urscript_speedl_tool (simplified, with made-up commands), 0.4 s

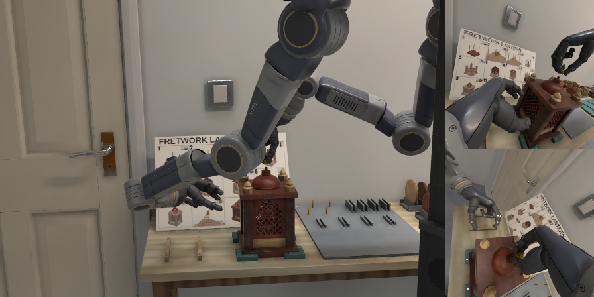R 105 336 1411, 0 100 0, -78 0 62, 7, tips 16 35 124, 24 54 124, 7 59 125, -10 43 56, -22 42 51. L -26 437 1368, 86 49 14, 3 22 -98, 51, tips 15 -14 125, 24 -80 126, 6 -80 126, -10 -40 66, -21 -39 59. Base. Camera 581, -1 21 98, 100 3 0

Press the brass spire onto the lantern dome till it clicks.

right: speedl(in_tool([0.002, -0.005, 0.014, -0.04, -0.09, 0.02]), a=5)
right: rq_move(255)
right: set_thumb([0.000, 0.000, 0.000])
right: set_index([0.000, 0.003, 0.002])
right: set_middle([-0.001, -0.002, -0.003])
right: set_ring([0.000, 0.000, 0.000])
right: set_little([0.000, 0.000, 0.000])
left: speedl(in_tool([0.000, 0.000, 0.000, 0.00, 0.00, 0.00]), a=5)
left: rq_move(119)
left: set_thumb([0.000, 0.000, 0.000])
left: set_index([0.000, 0.000, 0.000])
left: set_middle([0.000, 0.000, 0.000])
left: set_ring([0.000, 0.000, 0.000])
left: set_little([0.000, 0.000, 0.000])
set_base([0.000, 0.000, 0.000])
